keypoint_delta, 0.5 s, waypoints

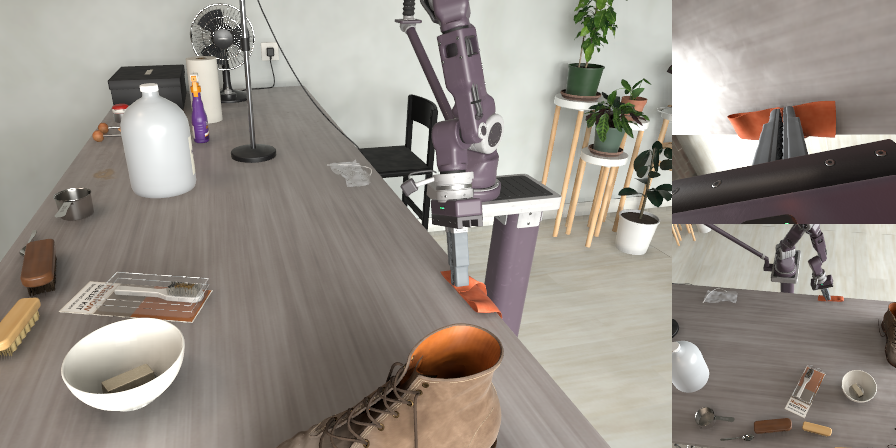R 221 493 779, 8 93 -36, -21 37 91, 3. Camera 510, 0 44 90, 100 0 0

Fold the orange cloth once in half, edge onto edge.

R501502500500498496499502504
